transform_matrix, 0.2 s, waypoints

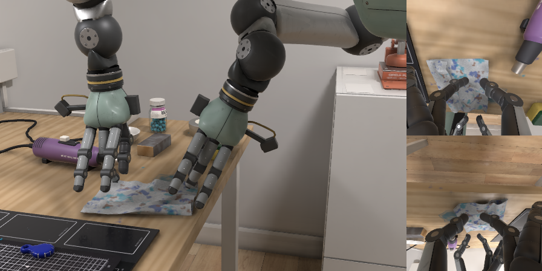R 319 261 41, 28 37 -88, -79 61 0, 20, tips 0 -20 145, 23 102 130, 0 18 146, -23 103 129. L 409 362 42, -6 -6 -100, 72 -70 0, 20, tips 0 19 145, 23 -103 129, 0 -18 147, -23 -102 129. Camera -371 639 366, 82 -48 -31, -50 -86 -1
right matrix: -0.537 -0.794 0.284 0.319 -0.703 0.608 0.370 0.261 -0.466 -0.001 -0.885 0.041; gripper: 0.020; thumb: 0.000 -0.020 0.145; index: 0.023 0.102 0.130; middle: 0.000 0.018 0.146; ring: -0.023 0.103 0.129
left matrix: 0.693 0.719 -0.062 0.409 0.716 -0.695 -0.062 0.362 -0.088 -0.001 -0.996 0.042; gripper: 0.020; thumb: 0.000 0.019 0.145; index: 0.023 -0.103 0.129; middle: 0.000 -0.018 0.147; ring: -0.023 -0.102 0.129

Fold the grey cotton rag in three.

right matrix: -0.553 -0.789 0.268 0.325 -0.707 0.615 0.350 0.253 -0.441 0.004 -0.898 0.039; index: 0.023 0.104 0.129; ring: -0.023 0.102 0.129
left matrix: 0.699 0.712 -0.059 0.417 0.710 -0.702 -0.055 0.355 -0.081 -0.003 -0.997 0.040
